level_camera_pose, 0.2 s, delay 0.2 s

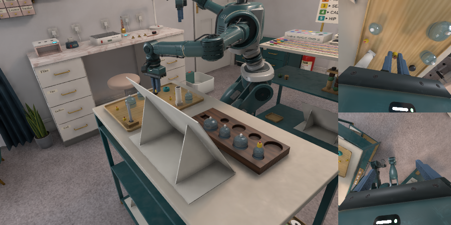R 61 221 1644, 0 100 0, 16 0 99, 110. L -104 460 1043, -1 100 0, -76 -1 65, 15. Base. Camera 558, -4 50 87, 100 9 0
R515555661500600500516500599110 L474615511499600500424499565015 B500500500

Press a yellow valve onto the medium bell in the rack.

L490613490500600500414500551007
